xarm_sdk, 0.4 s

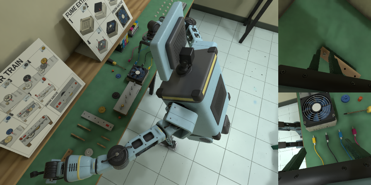R 451 -219 904, 1 50 -86, 100 0 1, 110. L 576 751 847, 34 16 -93, 42 -91 0, 24. Base. Camera 119 595 1892, 21 -43 -88, -90 -43 0
right.set_servo_cartesian([451.0, -219.1, 904.3, 179.4, -30.2, 90.2])
right.set_gripper_position(850)
left.set_servo_cartesian([575.9, 750.6, 846.5, 179.8, -22.2, 24.8])
left.set_gripper_position(184)
base.move(0.0, 0.0, 0.0)

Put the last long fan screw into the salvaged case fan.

right.set_servo_cartesian([451.0, -219.2, 904.1, 179.4, -30.2, 90.2])
left.set_servo_cartesian([576.7, 751.4, 844.5, 179.8, -22.2, 24.8])
left.set_gripper_position(0)
base.move(0.0, -0.1, 0.0)
